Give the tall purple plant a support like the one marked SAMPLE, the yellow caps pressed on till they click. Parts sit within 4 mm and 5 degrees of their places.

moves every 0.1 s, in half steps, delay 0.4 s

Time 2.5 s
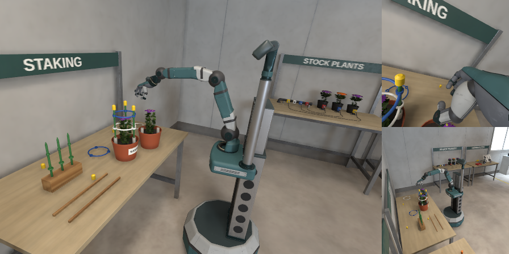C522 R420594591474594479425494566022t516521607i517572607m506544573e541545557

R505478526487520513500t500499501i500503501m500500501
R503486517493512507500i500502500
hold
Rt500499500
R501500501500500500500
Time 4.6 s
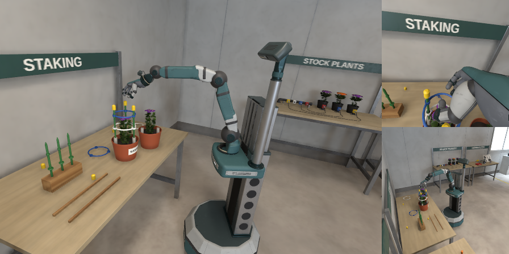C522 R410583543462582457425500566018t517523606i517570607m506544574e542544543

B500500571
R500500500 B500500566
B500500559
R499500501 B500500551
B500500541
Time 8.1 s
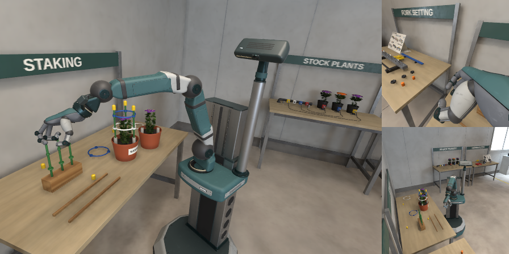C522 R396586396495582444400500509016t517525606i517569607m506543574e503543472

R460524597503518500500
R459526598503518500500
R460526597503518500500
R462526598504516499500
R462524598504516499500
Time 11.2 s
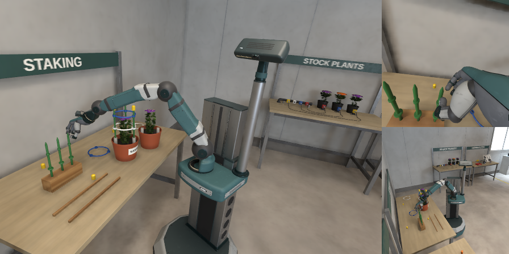C522 R352628493469587461422501563011t517528605i518566606m506543573e475556491

Rt500499501
Rt500504501i500496501
R500500500
Rt500504500i501495500
Rt500503500i501494500
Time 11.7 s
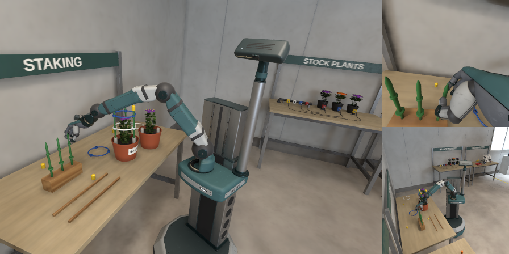C522 R351632491470587460421501562010t518529606i518565607m506543574e474557490

Ri501494500
Rt500502500i500495500
Rt500500499i500499499
Rt500501498i500497498m500500499
Rt500505496i501494496m500500497
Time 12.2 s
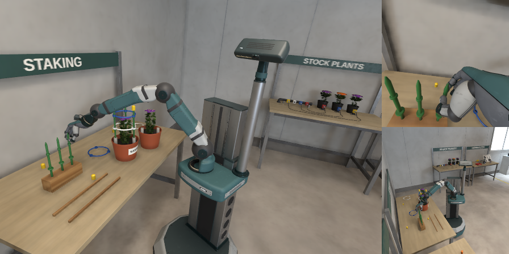C522 R351632491470587460421501562002t518534607i519558608m506543574e474557490

Rt501507496i502492495
Rm500500497
R500500500t501508497i501491496m500500497
Ri501491496m500500497
Rm500500497
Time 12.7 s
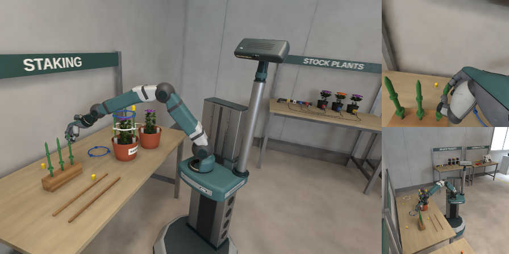C522 R351632491470587460421501562000t517535605i519555608m506543572e474557490

Rm500500497
Rm499497500
hold
hold
Rm500498501
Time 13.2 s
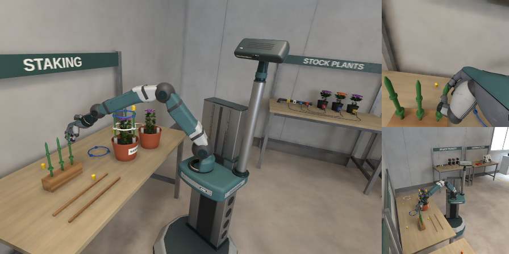C522 R351632492469587461421500562000t517535606i519555608m506543568e474557490

Rm500498502
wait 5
R500464500
R500428500
R503410503
R503412509
R508422534500506500500
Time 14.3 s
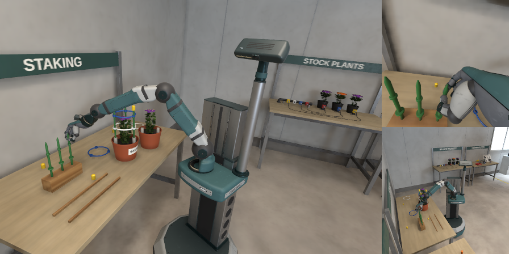C522 R351632492470587461421501562000t517535606i519555608m506539570e474557490

R515432564500510500500
R520446587500514500500
R524458597500516500500
R528466601500518500500
R531470604500518500500
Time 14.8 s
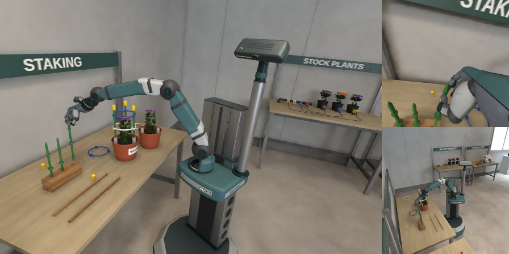C522 R352609497468587462423500564000t518535606i519555609m506539570e479553491

R535474605500518500500
R539478604500518500500
R545482604500518500500
R546486605500518500500
R548490604500518500500
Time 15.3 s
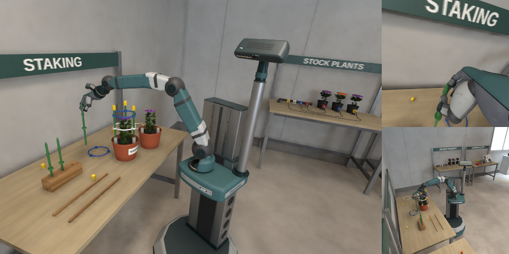C522 R359599523462587467434500575000t518535606i519555609m506539570e485550497

R552492603500518500500
R556496601500520500500
R556498599500520500500
R558500597501518499500
R559500599501518499500
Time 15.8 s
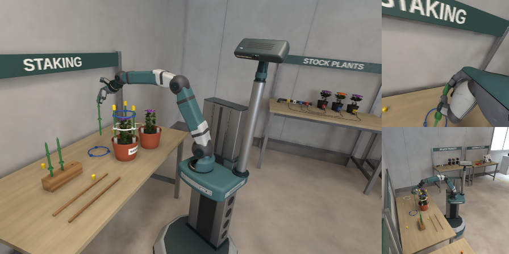C522 R369595547458586473447500585000t518535606i519555609m506539570e490549502

R563500597500520500500
R565498596500520500500
R568498593500520500500
R569498592500520500500
R572498589501518499500
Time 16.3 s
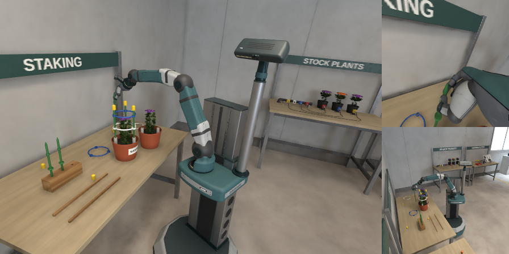C522 R383595573454587481463500593000t518535606i519555609m506539570e494548508

R575498589501518499500
R578498586500520500500
R578498583500520500500
R579496582501518499500
R581496578501518499500
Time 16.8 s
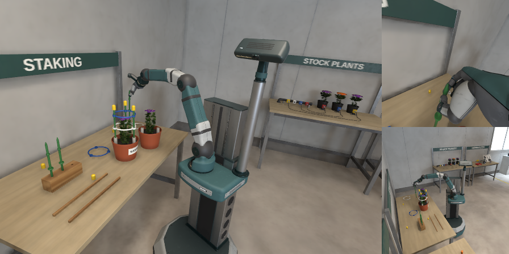C522 R403594600451587490482500598000t518535606i519555609m506539570e498548513

R570498563500516500500
R553498546500512500500
R529500527
hold
hold
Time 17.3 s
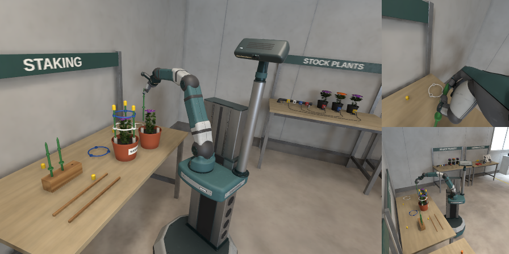C522 R421593620450587498497501600000t518535606i519555609m506539570e502549520

R501498499
hold
hold
hold
R509500480503498500500
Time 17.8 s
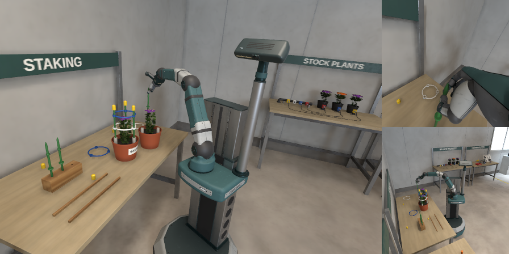C522 R428593626450587501503501600000t518535606i519555609m506539570e503550522

R518500461506496500500
R522500451507494499500
R519502456
R516504468501498499500
R515504475501498499500
R509504486
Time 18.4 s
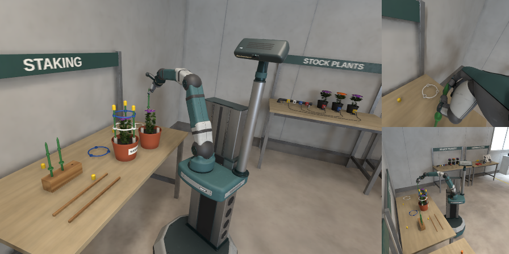C522 R430593622450587502501498600000t518535606i519555609m506539570e506547518

hold
hold
hold
hold
hold
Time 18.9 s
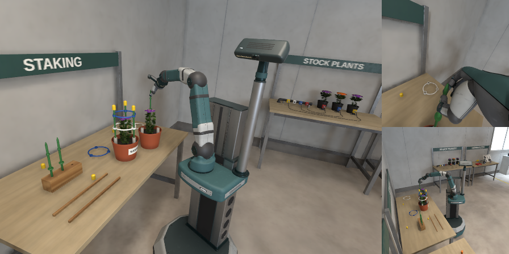C522 R434594614451587503499495600000t518535606i519555609m506539570e511544510

R499504499
R500510497
R501516499
R500526500
R500536500
R500540500
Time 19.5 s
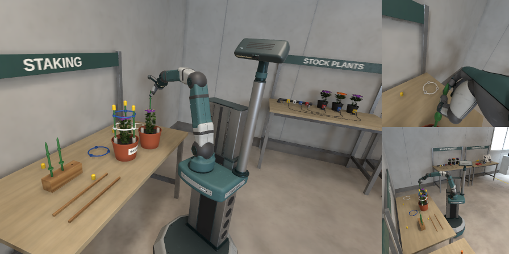C522 R434595614451587503499496600000t518535606i519555609m506539570e511544510

R500540500
R500532500
R500522500
R500510500
hold
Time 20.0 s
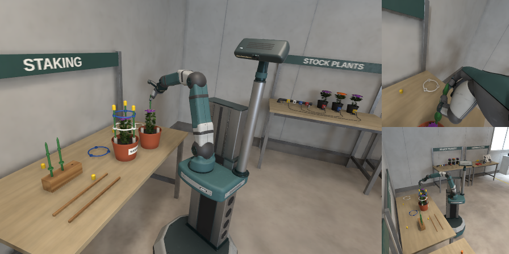C522 R434602614451587503499496600000t518535606i519555609m506539570e510544510

hold
Rt501504498i501496497m500499501
R504494499t500501500i500499500m500501500
R518468499500504500500t500498500i500502500m500500499
R533438496t500495502i500504500
R530416488500504500500t499490500i498513499m500501501
R513412479t499492500i498513499m500503503
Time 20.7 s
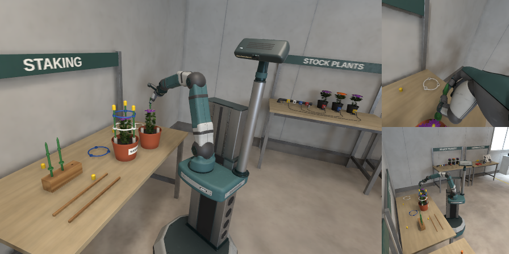C522 R434607614451587503499496600000t518535606i519555608m506538570e510544511

R478434460499494501500m501503503
R446462438499486501500m501503503
R428480428500482500500
R425490425499482501500
R423494424499482501500m500501501
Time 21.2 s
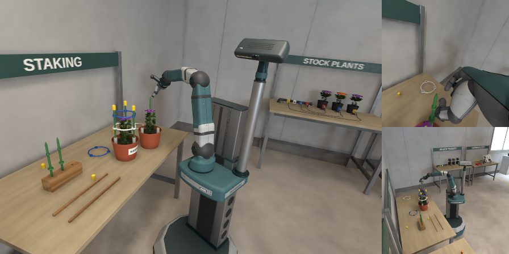C522 R439591612450587504501496600012t517526607i518566608m506540571e514542505

R422496422499480501500
R421498421499480501500
R421500421499480501500
R421500421499480501500
R422500422499482501500
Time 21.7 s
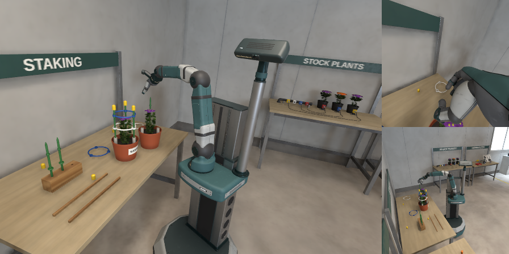C522 R422585593449586496486496599017t517525607i517570608m507543574e514541500

R423502421499482501500
R424504418499482501500
R426508418499482501500
R429512415499482501500
R432514415499482501500
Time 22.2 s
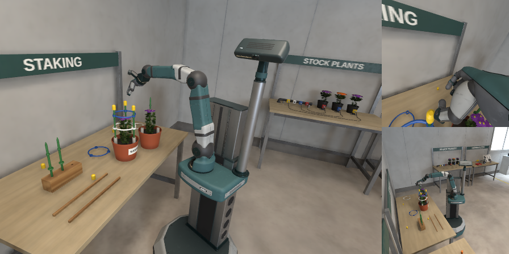C522 R402585573451586486469497595017t517524607i517570608m506543574e510541499

R435518413499482501500
R438524413499484501500
R442528411499484501500
R446532410499484501500
R449536410499484501500
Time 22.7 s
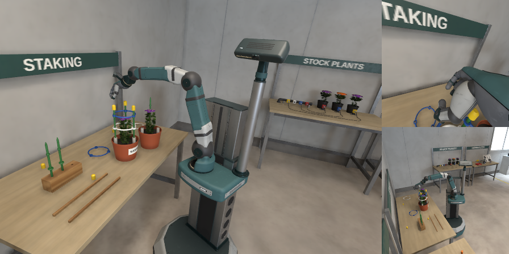C522 R384587551453585477453498588017t517524607i517570608m506543575e503543498

R453540409499484501500
R456544409499484501500
R460546410499484501500
R463548410499486501500
R463550410497486500500
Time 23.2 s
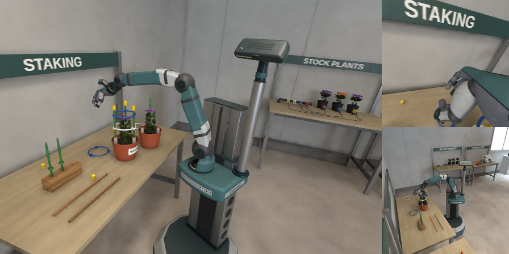C522 R369595528457585469440499580017t517524607i517570608m506543575e495545496

R463550410499486501500
R465550412499486501500
R467548415500486500500
R473538429500488500500
R480528447499492501500
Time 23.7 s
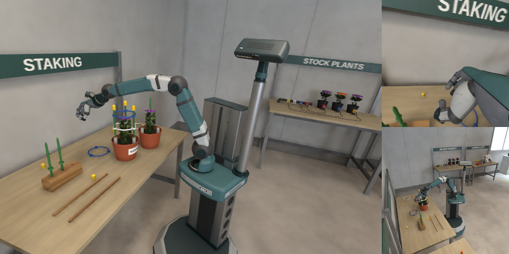C522 R359608505462584462429499570017t517524607i517570608m506543574e487549493

R491514470
R497504489
hold
hold
hold
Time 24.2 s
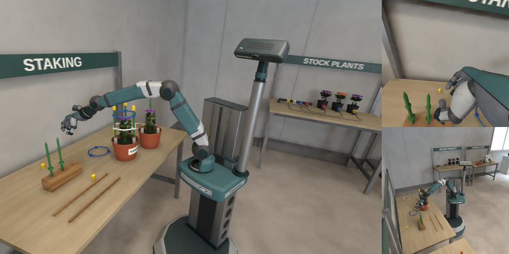C522 R351619486466584458422500562017t517524607i517570608m506543575e478554488

R493516490501498499500t501501500i500499500
R486532483500496497500t500504499i500496499m500500498
R483538480t500501500i500499500m500500499
R486534480500498500500t500504499i500497499m500500498
R489528483t500499500i500499500m500500501
R490526487500498500500t501503499i501496499m500500499
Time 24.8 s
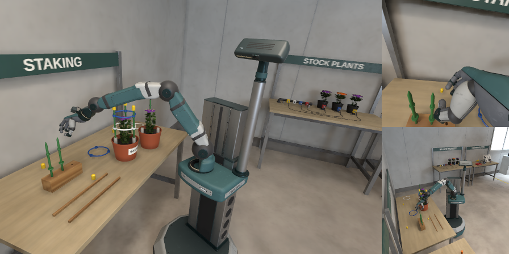C522 R350621483467584457421500561017t517525607i517570608m506543574e477554488

R492520489500498500500t500499500i500499500m500500501
R493516490t500504499i500497499m500500499
R497510494t500500501i500500501m500500501
Rt500503499i500497499m500500499
Rt500499501i500501501m500500501
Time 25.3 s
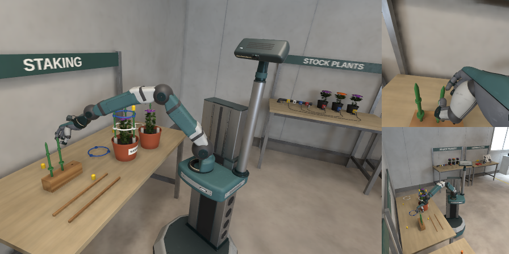C522 R346630478469584456419501559012t517528606i518566607m506543573e471559486

hold
Rt500504501i500496501
Ri500496500
Ri500495500
Rt500503499i500495500
Rt500502500
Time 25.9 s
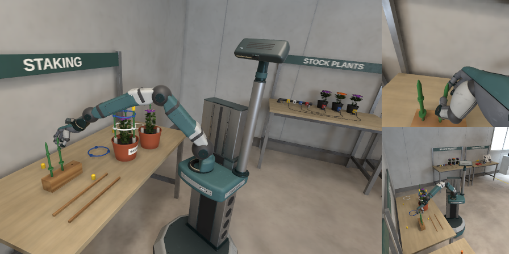C522 R346632477469584456419501558009t517530606i518564607m507543573e470560486

Ri500495500
Rt500498499i500499499
Rt501502497i501496497m500500499
Rt501506496i501494496m500500497
Rt501507497
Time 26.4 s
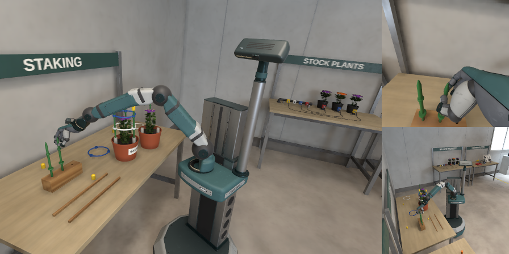C522 R346632477469584456419501558001t517535606i518558608m507543574e470560486

Rt501508497i501493497m500500497
Rm499496499
Rm499496499
hold
Rm500498501
hold
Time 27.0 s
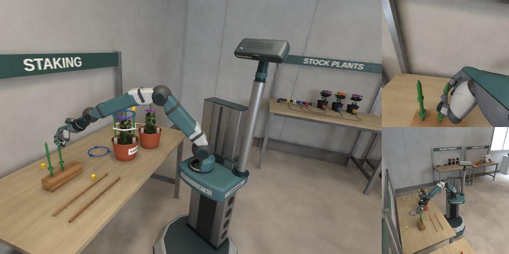C522 R346632477469584456419501558000t518535605i519556607m507543571e470560486

Rm500498502
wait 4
R500464500
R500428500
R503410500
R504410499
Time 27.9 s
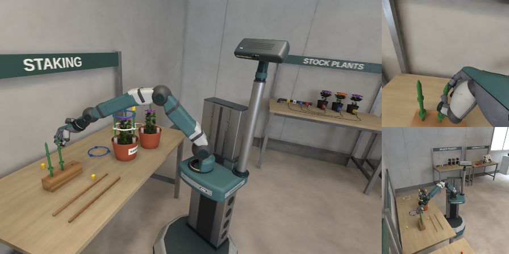C522 R346632477469584456419501558000t518535606i519556608m506537572e470560486

R520410497
R540410498
R555412499
R564414500
R569416500
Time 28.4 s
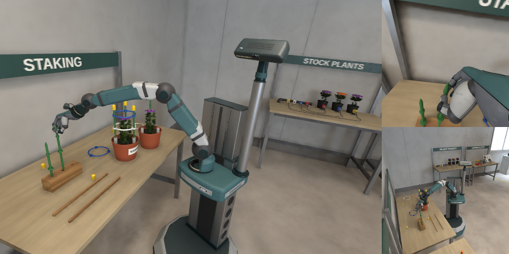C522 R346615477469584456419501558000t518535606i519556608m506537572e475556486

R571416498
R569416500
R569416500
R569416500
R571414498
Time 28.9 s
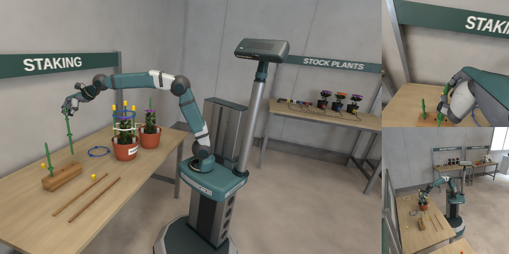C522 R361592477468584456419500559000t518535606i519556608m506537572e491546486

R569416503
R571418510500502500500
R573424521500504500500
R574428531500506497500
R574434545500510497500
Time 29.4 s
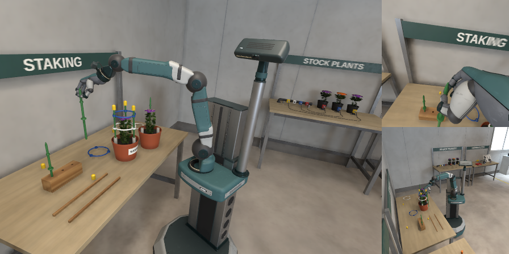C522 R382566477468584456419500559000t518535606i519556608m506537572e509541486

R571444556500514500500
R568454570500518500500
R565464582501522499500
R558476591501524499500
R555486597501526499500
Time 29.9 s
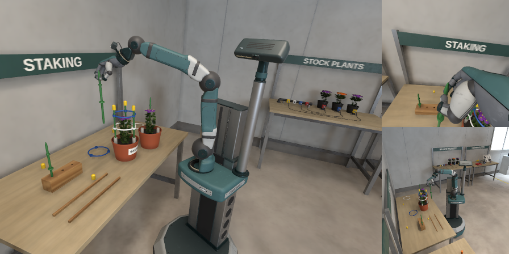C522 R401547486465584458423500564000t518535606i519556608m506537572e524539486

R551494601501528499500
R546498605501530499500
R546504608501530499500
R546508608501530499500
R546514608500530500500
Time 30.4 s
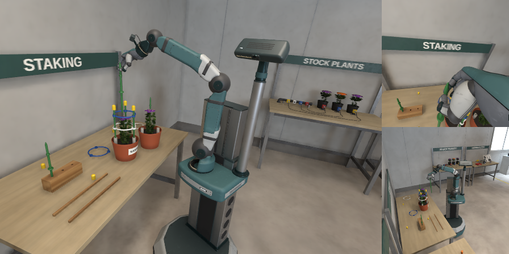C522 R418540508457584466438500579000t518535606i519556608m506537572e535539484

R545522607500530500500
R546530605501528499500
R545540604501528499500
R544548600501526499500
R541556597501524499500
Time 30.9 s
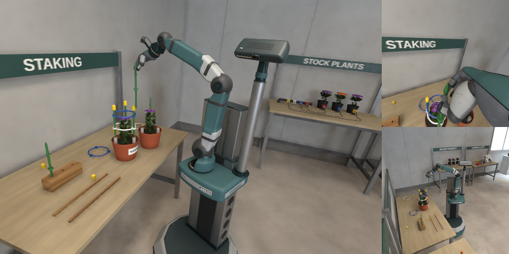C522 R429541534450584478462501592000t518535606i519556608m506537572e537540480

R540564593503524500500
R538570585501522501500
R537578581500520500500
R534582576501518499500
R531586573501516499500
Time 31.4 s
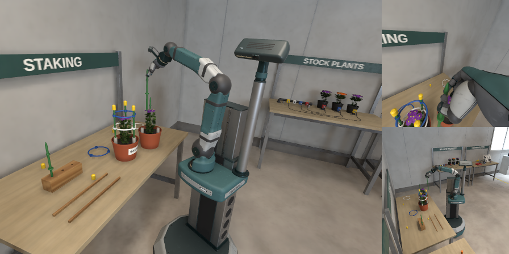C522 R439553559446584490484501599000t518535606i519556608m506537572e535540478

R531588570501514499500
R531590570501514499500
R530588566500514500500
R526572556500512500500
R521554541500508500500
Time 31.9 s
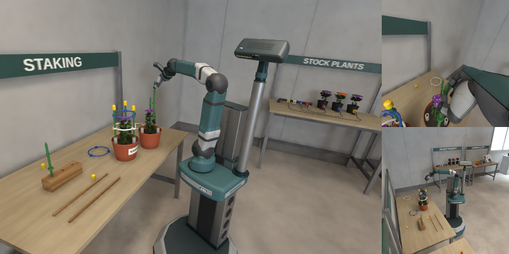C522 R447574579445584499500501600000t518535606i519556608m506537572e532539479

R512530524
R507512510503502500500
hold
hold
hold
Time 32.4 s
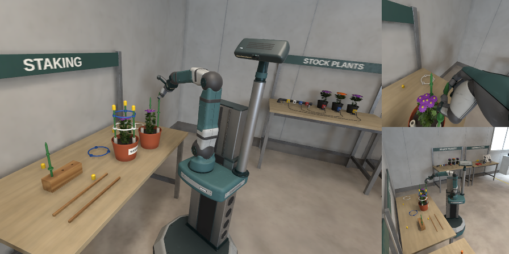C522 R452592592446584504509501600000t518535606i519556608m506537572e526539485

hold
R499502501503498500500
R496504501504496499500
R493506501504496499500
R493506501506496500500
hold
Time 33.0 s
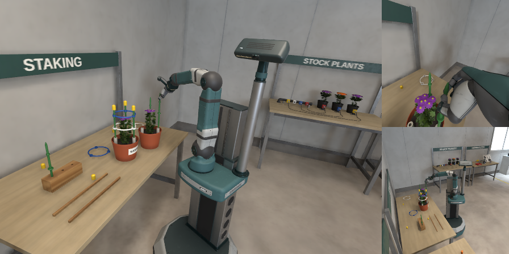C522 R453593593446584505510500600000t518535606i519556608m506537572e526539486

hold
hold
hold
R500500500
hold
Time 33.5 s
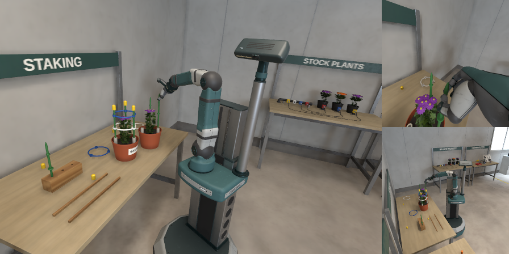C522 R452594593446584507506496600000t518535606i519556608m506537572e526539486

hold
R500504500
R501508501
R501512501
R500516500
R500526500
R500536500
R500542500
R500540500
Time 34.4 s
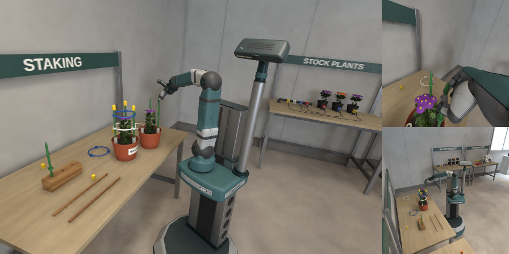C522 R452596594446584507507496600000t518535606i519556608m506537572e526539486

R500530500
R500522500
hold
hold
hold
